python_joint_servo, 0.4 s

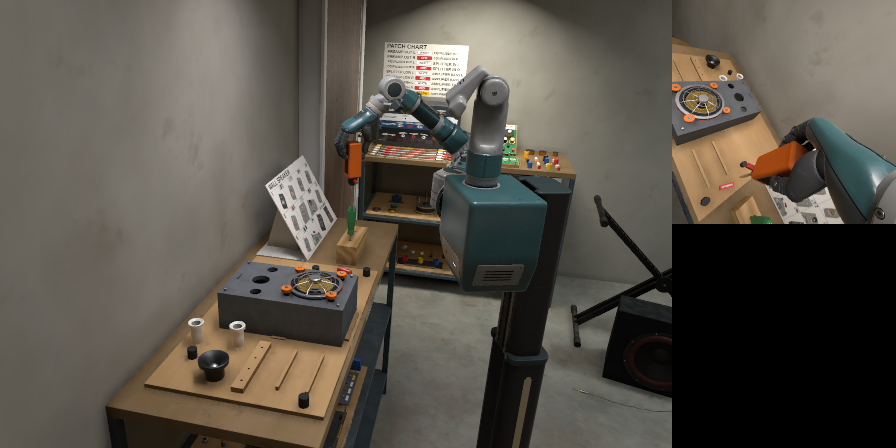R joints 91 118 -51 113 111 -88 -11, 274 -475 420, 4 -7 -100, 98 19 3, 36, tips 13 21 125, 20 71 125, 4 73 126, -13 70 121, -28 69 109. Torso joints 760. Base. Camera 469 1100 836, -9 -92 -37, -100 8 2
arm.servo_j([1.587, 2.065, -0.890, 1.972, 1.929, -1.533, -0.194])
arm.gripper.move(0.036)
arm.move_thumb(0.013, 0.021, 0.125)
arm.move_index(0.020, 0.071, 0.125)
arm.move_middle(0.004, 0.073, 0.126)
arm.move_ring(-0.013, 0.070, 0.121)
arm.move_little(-0.028, 0.069, 0.109)
torso.move(0.760)
base.move(0.000, 0.000, 0.000)

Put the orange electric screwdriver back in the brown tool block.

arm.servo_j([1.496, 2.133, -0.884, 1.879, 1.714, -1.473, 0.015])
arm.gripper.move(0.021)
arm.move_thumb(0.013, 0.054, 0.114)
arm.move_index(0.020, 0.054, 0.120)
arm.move_middle(0.004, 0.063, 0.122)
arm.move_ring(-0.012, 0.063, 0.119)
arm.move_little(-0.027, 0.069, 0.109)
